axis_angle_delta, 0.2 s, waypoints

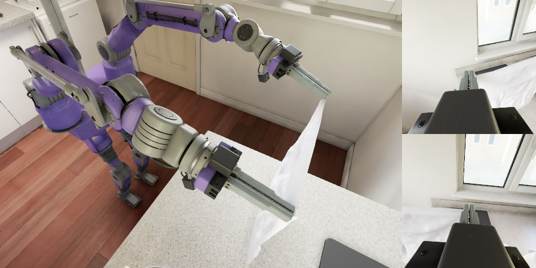R 880 -305 1251, 98 0 -21, 0 -100 0, 1. L 875 23 1250, 94 -26 -23, -27 -96 -1, 1. Camera 844 -495 1594, -33 57 -75, 86 50 0

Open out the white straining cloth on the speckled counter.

right position: 1.8 0.1 0.4; rotation: 0.05 -1.00 -0.01 3.6; gripper: 0.0
left position: 2.2 0.1 0.4; rotation: -0.22 -0.80 0.55 5.1; gripper: 0.1
